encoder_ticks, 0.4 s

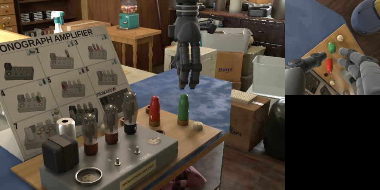R joints 126 43 -126 115 -69 23 24, 683 -256 148, -4 5 -100, -70 71 6, 31, tips 0 -27 177, 15 26 178, -15 26 178. Torso joints 630. Camera 245 540 458, 55 -75 -37, -80 -60 0
3487,2534,618,3361,1264,2304,2322,31,0,-27,177,15,26,178,-15,26,178,630

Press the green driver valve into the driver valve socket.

3481,2535,617,3364,1266,2295,2324,31,0,-27,176,15,26,178,-15,26,178,630
